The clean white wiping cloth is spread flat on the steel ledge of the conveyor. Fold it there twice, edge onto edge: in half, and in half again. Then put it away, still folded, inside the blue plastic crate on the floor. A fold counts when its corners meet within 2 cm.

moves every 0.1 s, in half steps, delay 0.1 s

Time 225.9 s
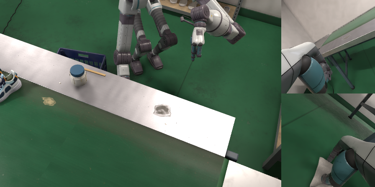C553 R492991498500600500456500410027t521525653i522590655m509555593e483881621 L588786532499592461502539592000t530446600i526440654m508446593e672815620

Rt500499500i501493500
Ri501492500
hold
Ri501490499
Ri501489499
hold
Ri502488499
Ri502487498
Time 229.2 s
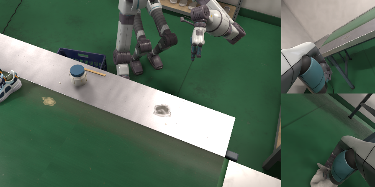C553 R492987499500600501456501410000t520537653i526557653m509556579e481882624 L588786531499592461502539592000t530446600i526440654m508446593e672815619

R500462500
R498462501
R500476500i501493497
Rt502511497
hold
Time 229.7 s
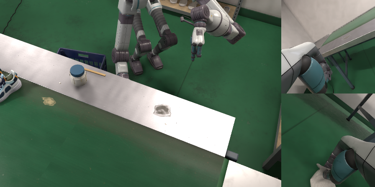C553 R492980499500600501456501410000t520536653i526556652m509556579e479883627 L588786531499592461502539592000t530446600i526440654m508446593e672815620

hold
hold
Ri501495498
hold
hold
R501478504
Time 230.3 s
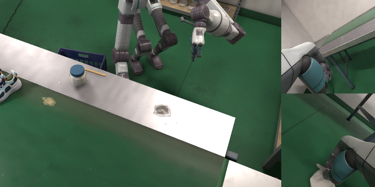C553 R492980499500600501456501410000t520536653i527556652m509556579e479883627 L588786531499592461502539592000t530446600i526440654m508446593e672815620

R504452509
R506428515
R510414520e473504538
R510406523
R511404522
